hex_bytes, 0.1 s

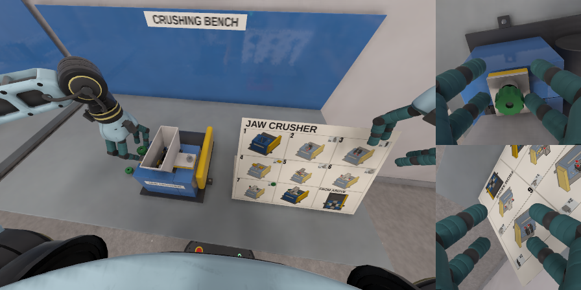R 355 234 174, 1 100 0, -42 0 91, 36, tips 19 -26 131, 19 26 131, -19 26 131, -19 -26 131. L -254 365 265, 0 100 0, 30 0 96, 39, tips 19 28 131, 19 -28 131, -19 -26 130, -19 24 129. Camera 549, 0 79 61, 100 0 0

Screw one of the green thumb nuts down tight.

800806801800800800AB98008008008008008008008008008008008008047E68037FD801630A4880080080080080080080080080080080F805
